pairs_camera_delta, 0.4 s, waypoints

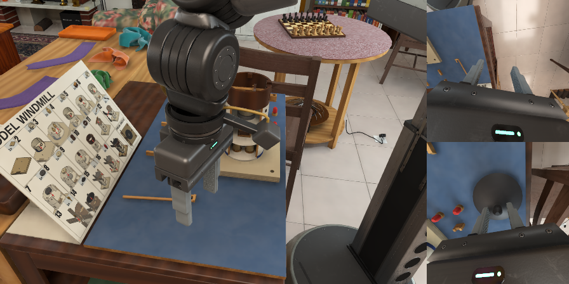R 27 -224 1259, -1 79 61, 15 -60 79, 38. L -22 81 465, -1 80 61, -50 52 -69, 60. Base. Camera 661, 1 -79 -61

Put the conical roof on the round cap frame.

R: position x=+0 y=+0 z=-1 rotation rx=+0.3 ry=+0.0 rz=+0.0 grip=-38 | L: position x=+0 y=+0 z=+0 | base forward=+0 left=+0 turn_left=+0.0
